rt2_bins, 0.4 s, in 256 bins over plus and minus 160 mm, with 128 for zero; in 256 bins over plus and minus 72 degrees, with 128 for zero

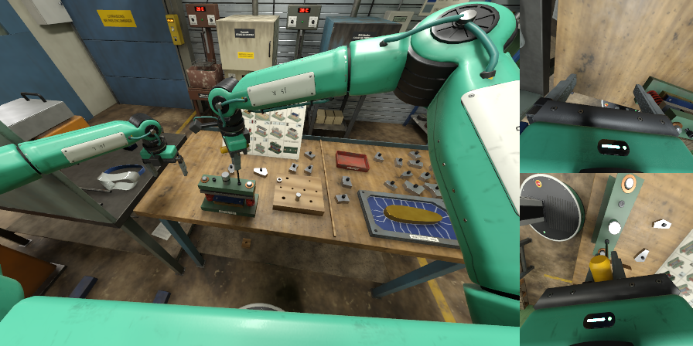R 540 103 239, -1 0 -100, 91 41 -1, 19. L 603 391 115, 0 -1 -100, 7 -100 1, 110. Base. Head 3 46. Camera 137 7 617, 69 3 -72, 5 -100 0

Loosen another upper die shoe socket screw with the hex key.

0 128 128 124 128 128 128 229 128 128 128 128 128 128 0 128 128 128 128 128
